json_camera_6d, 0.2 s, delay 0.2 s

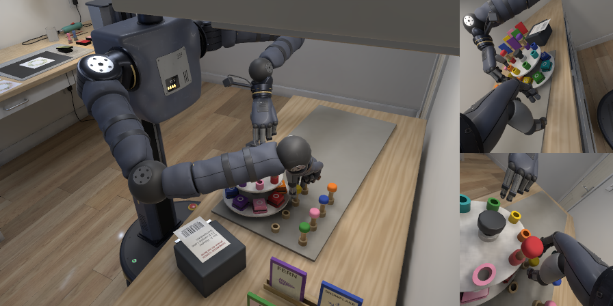R 176 92 919, 6 79 61, 45 -56 69, 31, tips 15 24 125, 23 70 126, 6 70 125, -10 40 66, -21 39 60. L 88 -32 1088, 4 82 57, -1 -57 82, 41, tips 16 -19 124, 23 -74 125, 6 -75 125, -10 -41 66, -22 -38 59. Base. Camera 1479, -4 -82 -58
{"right": {"position": [0.176, 0.092, 0.919], "rotation": [-0.891, -0.237, 0.388, 0.451, -0.564, 0.692], "gripper": 0.031, "thumb": [0.015, 0.024, 0.125], "index": [0.023, 0.070, 0.126], "middle": [0.006, 0.070, 0.125], "ring": [-0.010, 0.040, 0.066], "little": [-0.021, 0.039, 0.060]}, "left": {"position": [0.088, -0.032, 1.088], "rotation": [-0.999, 0.041, 0.012, -0.013, -0.574, 0.819], "gripper": 0.041, "thumb": [0.016, -0.019, 0.124], "index": [0.023, -0.074, 0.125], "middle": [0.006, -0.075, 0.125], "ring": [-0.010, -0.041, 0.066], "little": [-0.022, -0.038, 0.059]}, "base": [0.000, 0.000, 0.000]}

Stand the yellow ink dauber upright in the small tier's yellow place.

{"right": {"position": [0.177, 0.096, 0.922], "rotation": [-0.891, -0.237, 0.388, 0.451, -0.564, 0.691], "gripper": 0.029, "thumb": [0.015, 0.027, 0.125], "index": [0.023, 0.067, 0.126], "middle": [0.006, 0.067, 0.125], "ring": [-0.010, 0.040, 0.066], "little": [-0.021, 0.039, 0.059]}, "left": {"position": [0.088, -0.032, 1.088], "rotation": [-0.999, 0.040, 0.012, -0.013, -0.574, 0.819], "gripper": 0.041, "thumb": [0.015, -0.019, 0.124], "index": [0.023, -0.074, 0.125], "middle": [0.006, -0.075, 0.125], "ring": [-0.010, -0.041, 0.066], "little": [-0.021, -0.038, 0.059]}, "base": [0.000, 0.000, 0.000]}
